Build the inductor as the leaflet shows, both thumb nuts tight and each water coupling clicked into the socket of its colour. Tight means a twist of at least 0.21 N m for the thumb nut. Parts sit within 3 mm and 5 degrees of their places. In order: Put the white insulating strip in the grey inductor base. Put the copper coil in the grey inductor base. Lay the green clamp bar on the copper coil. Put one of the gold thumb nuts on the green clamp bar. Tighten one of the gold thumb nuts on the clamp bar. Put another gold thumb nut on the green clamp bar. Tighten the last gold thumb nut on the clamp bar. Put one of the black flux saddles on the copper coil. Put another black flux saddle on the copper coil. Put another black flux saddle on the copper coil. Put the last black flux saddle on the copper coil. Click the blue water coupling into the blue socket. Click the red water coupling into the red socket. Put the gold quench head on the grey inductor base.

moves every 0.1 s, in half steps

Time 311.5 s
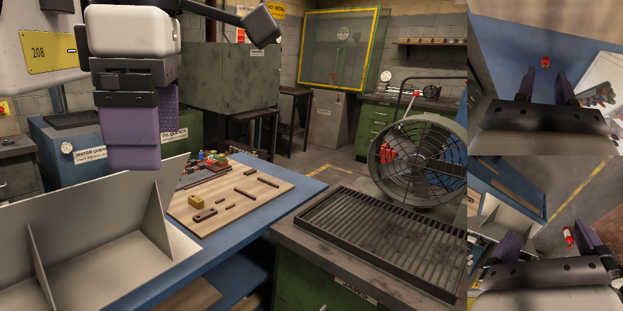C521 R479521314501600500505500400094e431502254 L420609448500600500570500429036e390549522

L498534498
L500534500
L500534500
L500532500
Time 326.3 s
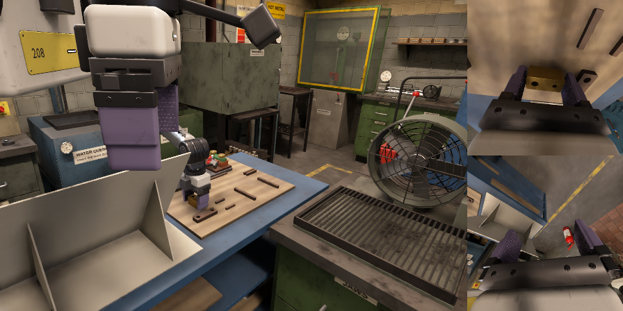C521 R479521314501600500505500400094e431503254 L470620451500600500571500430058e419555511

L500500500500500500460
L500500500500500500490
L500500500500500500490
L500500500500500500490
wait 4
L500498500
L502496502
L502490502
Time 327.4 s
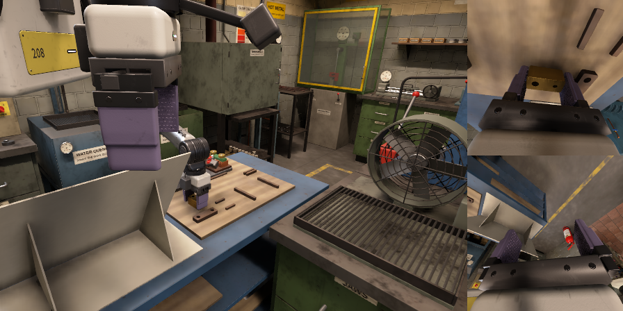C521 R479521314501600500505500400094e431503254 L471620451500600500571500430056e419555511

L502484502500498500500
L502480502500494500500
L500474500500488500500
L500470500500478500500
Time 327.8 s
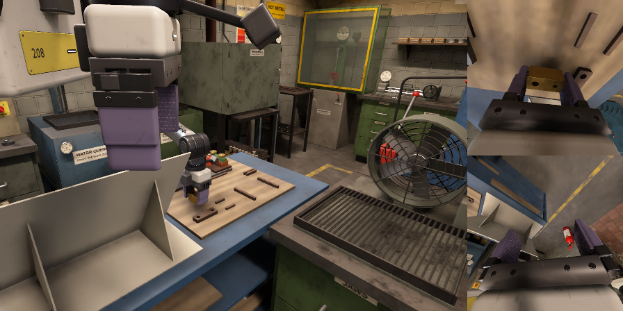C521 R479521314501600500505500400094e431503254 L471615451500600500575500434056e419554512

L500468500500470500500e488506498
L500468500500466500500
L500468500500464500500
L500470502500462500500
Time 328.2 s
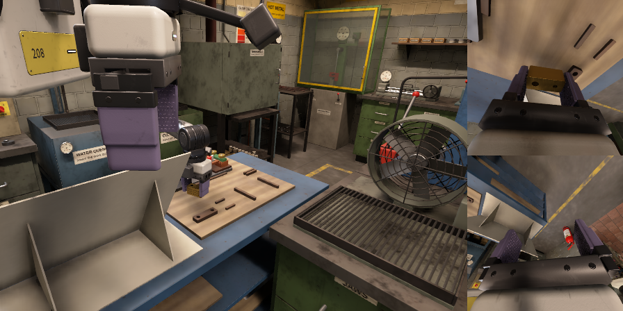C521 R479521314501600500505500400094e431503254 L471609451500600500589500454056e417555512

L498470504500462500500
L496472504500462500500
L494476506500462500500
L492482510500462500500
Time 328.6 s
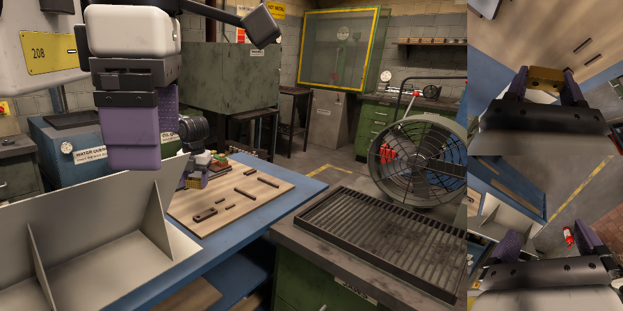C521 R479521314501600500505500400094e431503254 L470603452500600500598500482056e414556512

L490486512500462500500
L488490514500462500500
L486494516500462500500
L484498520500462500500
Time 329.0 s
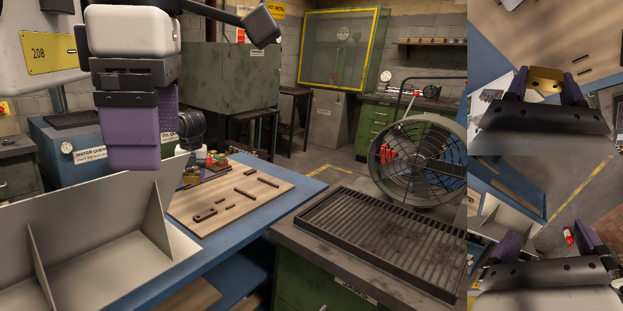C521 R479521314501600500505500400094e431503254 L467601455500600499599500511056e409557512

L484500524500462500500
L482500526500464500500e462502502
L478500526502464500500
L474500526502462500500
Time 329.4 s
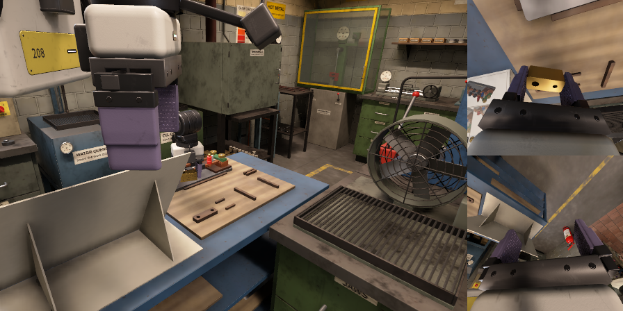C521 R479521314501600500505500400094e431503254 L462601461500600500592500538056e400557513

L474500528500462500500
L476498528500462500500
L476498528500462500500
L478500528500462500500
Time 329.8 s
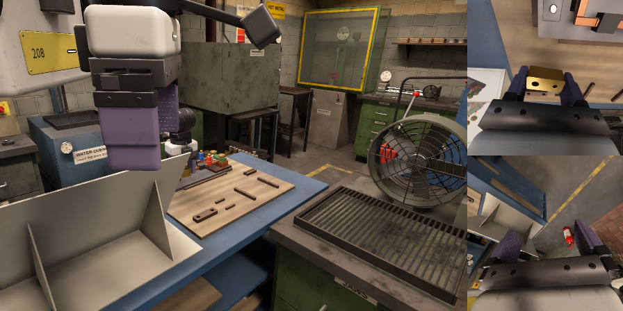C521 R479521314501600500505500400094e431503254 L457601467500600500577500564056e391556515

L478500530500462500500
L476498530500462500500
L476498530500462500500
L476498530500462502500
